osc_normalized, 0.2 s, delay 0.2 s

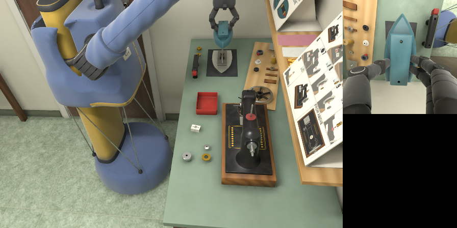R 599 238 1002, 0 0 -100, -100 -7 0, 47, tips 0 -35 176, 15 34 178, -15 34 178. Base. Camera 702 -1211 1801, -21 68 -70, 97 21 -9

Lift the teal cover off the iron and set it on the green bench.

[0.005, -0.135, -0.003, 0.001, 0.001, -0.136, 0.59, 0.000, 0.000, 0.000, 0.000, 0.000, 0.000, 0.000, 0.000, 0.000, 0.000, 0.000, 0.000]
